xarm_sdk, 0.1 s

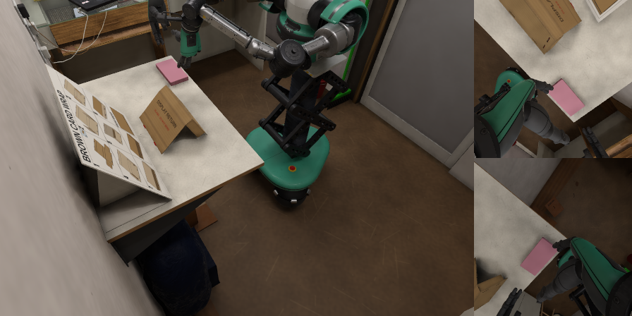R 592 -214 1086, 5 86 -51, 10 -52 -85, 96, tips 15 -12 123, 24 106 124, 7 106 125, -10 40 66, -22 39 60. L 591 -61 1093, 5 -85 -52, -10 -52 85, 96, tips 15 12 123, 24 -106 124, 6 -107 125, -10 -40 66, -21 -39 60. Base. Camera 934 932 1694, -33 -55 -77, -86 52 -1
right.set_servo_cartesian([591.8, -213.6, 1086.3, -121.1, -6.4, 0.8])
right.set_gripper_position(850)
right.move_thumb(14.8, -12.0, 123.1)
right.move_index(24.0, 106.1, 124.2)
right.move_middle(6.5, 106.2, 125.1)
right.move_ring(-10.3, 40.0, 66.5)
right.move_little(-21.5, 38.7, 59.5)
left.set_servo_cartesian([591.5, -60.6, 1093.0, 121.6, -6.6, -0.4])
left.set_gripper_position(850)
left.move_thumb(14.9, 12.0, 122.8)
left.move_index(23.8, -105.8, 124.2)
left.move_middle(6.2, -106.6, 125.1)
left.move_ring(-9.7, -40.3, 66.3)
left.move_little(-21.1, -38.7, 60.0)
base.move(0.0, 0.0, 0.0)

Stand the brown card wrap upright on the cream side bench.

right.move_thumb(14.8, -10.0, 123.1)
right.move_index(24.0, 104.1, 124.2)
right.move_middle(6.5, 104.2, 125.1)
right.move_ring(-10.3, 40.1, 66.5)
right.move_little(-21.1, 38.7, 59.3)
left.set_servo_cartesian([592.4, -47.5, 1095.0, 120.0, -10.9, 3.4])
left.move_thumb(14.9, 6.0, 123.8)
left.move_index(23.8, -100.9, 125.2)
left.move_middle(6.2, -104.6, 125.1)
left.move_ring(-9.6, -40.2, 66.6)
left.move_little(-20.3, -38.8, 59.5)
base.move(-0.1, 0.0, 0.0)
